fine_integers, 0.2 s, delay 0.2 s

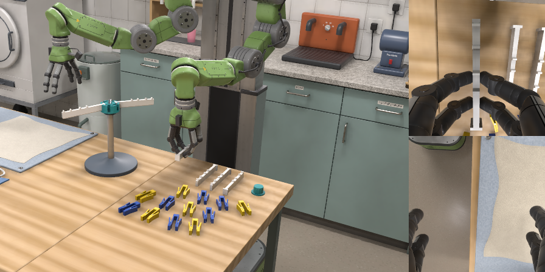R 346 -473 165, 0 0 -100, 100 7 0, 126, tips 18 -74 147, 18 74 147, -18 74 147, -18 -74 147. L 463 119 89, -8 0 -100, -4 100 0, 3, tips 19 8 146, 18 -11 146, -18 -10 146, -18 9 146. Base. Camera 1740 828 741, -83 -42 -38, -47 88 5
34569,-47311,16454,-21384,-22963,-41,12610,1842,-7384,14667,1842,7367,14673,-1842,7368,14672,-1842,-7366,14673,46317,11891,8873,611,-30648,40,291,1867,827,14637,1842,-1064,14618,-1842,-977,14642,-1842,925,14625,0,0,0

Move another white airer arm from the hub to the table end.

34563,-47298,16459,-21389,-22969,-31,12610,1842,-7381,14669,1842,7362,14675,-1842,7362,14675,-1842,-7362,14675,45323,13401,1993,101,-30634,14,0,1866,-140,14182,1842,290,14020,-1842,378,14041,-1842,-346,14060,-13,-17,-1
